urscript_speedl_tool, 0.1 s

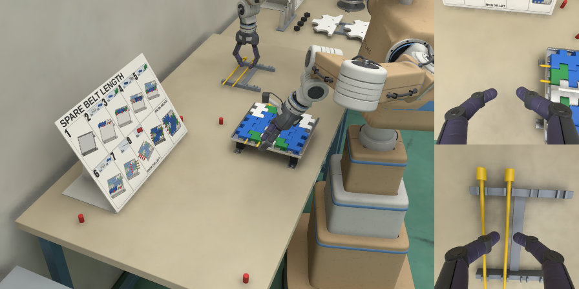R 115 926 1714, 0 100 0, 91 0 -41, 19, tips 0 -18 146, 0 17 147. L 130 826 1078, -48 87 13, 25 0 97, 28, tips 0 22 146, 0 -22 146. Base. Camera 1830, 0 61 79, 100 0 0

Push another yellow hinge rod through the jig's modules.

speedl(in_tool([-0.005, -0.002, 0.026, 0.00, 0.00, 0.00]), a=5) # right
rq_move(217) # right
set_thumb([0.000, 0.000, 0.000]) # right
set_index([0.000, 0.000, 0.000]) # right
speedl(in_tool([0.000, 0.000, 0.000, 0.00, 0.00, 0.00]), a=5) # left
rq_move(199) # left
set_thumb([0.000, 0.000, 0.000]) # left
set_index([0.000, 0.000, 0.000]) # left
set_base([0.000, 0.000, 0.00])
